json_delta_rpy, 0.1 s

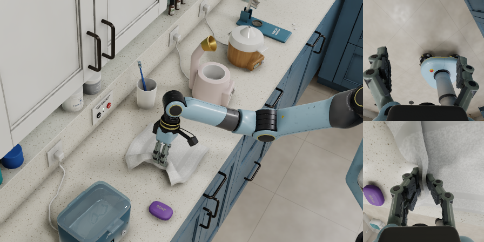R 592 -432 36, 15 16 -98, -67 -71 -22, 7. L 616 241 -24, 0 0 -100, 0 -100 0, 104. Camera 964 681 1430, -25 -65 -71, -96 27 9

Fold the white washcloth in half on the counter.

{"right": {"position": {"x": -9.7, "y": -12.1, "z": 3.9}, "rotation": {"roll": 2.4, "pitch": -2.3, "yaw": 0.0}, "grip": 0.05}, "left": {"position": {"x": 0.1, "y": 0.1, "z": 0.0}}}
